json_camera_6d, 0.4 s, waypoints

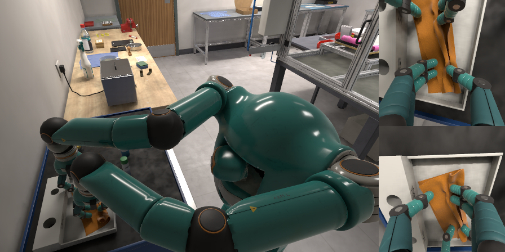R -347 200 733, 2 80 60, 94 -21 26, 30, tips 0 -24 145, 12 23 147, -12 23 147. L -280 247 665, -25 66 71, 91 -10 40, 15, tips 0 16 144, 12 -16 147, -12 -16 147. Base. Camera 619, -1 -80 -60
{"right": {"position": [-0.347, 0.200, 0.733], "rotation": [-0.339, -0.558, 0.758, 0.941, -0.214, 0.263], "gripper": 0.030, "thumb": [0.000, -0.024, 0.145], "index": [0.012, 0.023, 0.147], "middle": [-0.012, 0.023, 0.147]}, "left": {"position": [-0.280, 0.247, 0.665], "rotation": [-0.333, -0.749, 0.572, 0.910, -0.096, 0.404], "gripper": 0.015, "thumb": [0.000, 0.016, 0.144], "index": [0.012, -0.016, 0.147], "middle": [-0.012, -0.016, 0.147]}, "base": [0.000, 0.000, 0.000]}

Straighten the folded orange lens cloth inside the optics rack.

{"right": {"position": [-0.347, 0.203, 0.734], "rotation": [-0.339, -0.557, 0.758, 0.941, -0.215, 0.263], "gripper": 0.034, "thumb": [0.000, -0.027, 0.145], "index": [0.012, 0.026, 0.146], "middle": [-0.012, 0.025, 0.146]}, "left": {"position": [-0.280, 0.250, 0.667], "rotation": [-0.333, -0.747, 0.575, 0.911, -0.097, 0.402], "gripper": 0.007, "thumb": [0.000, 0.013, 0.143], "index": [0.012, -0.010, 0.144], "middle": [-0.012, -0.010, 0.145]}, "base": [0.000, 0.000, 0.000]}
